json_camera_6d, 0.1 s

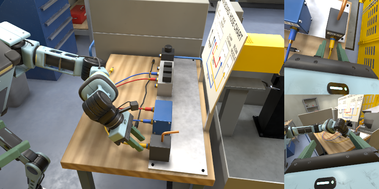R -324 101 572, 60 -44 66, 80 33 -50, 110. L -7 168 804, 63 65 43, -12 62 -77, 35. Base. Camera 700, 1 -78 -63
{"right": {"position": [-0.324, 0.101, 0.572], "rotation": [-0.001, -0.832, -0.555, 0.797, 0.334, -0.503], "gripper": 0.110}, "left": {"position": [-0.007, 0.168, 0.804], "rotation": [0.771, -0.435, -0.466, -0.118, 0.621, -0.775], "gripper": 0.035}, "base": [0.000, 0.000, 0.000]}

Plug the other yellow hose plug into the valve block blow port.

{"right": {"position": [-0.324, 0.101, 0.572], "rotation": [-0.001, -0.832, -0.554, 0.797, 0.334, -0.503], "gripper": 0.110}, "left": {"position": [-0.023, 0.141, 0.802], "rotation": [0.773, -0.451, -0.445, -0.083, 0.624, -0.777], "gripper": 0.035}, "base": [0.000, 0.000, 0.000]}
